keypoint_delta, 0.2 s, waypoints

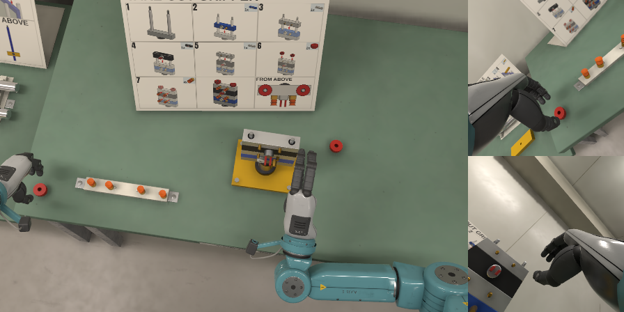R 138 934 300, 16 17 97, 2 -99 17, 33, tips 15 23 124, 21 71 125, 4 71 125. L -419 1078 295, 0 100 0, -14 0 -99, 42, tips 15 -19 124, 22 -76 126, 4 -75 125. Base. Camera 1960, 1 95 32, 100 -1 0

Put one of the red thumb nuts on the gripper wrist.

R500500500499504500499495501t501499500i500500500m500500500 L499536502502500507500500494t500497499i499503499m500502500 B500500500
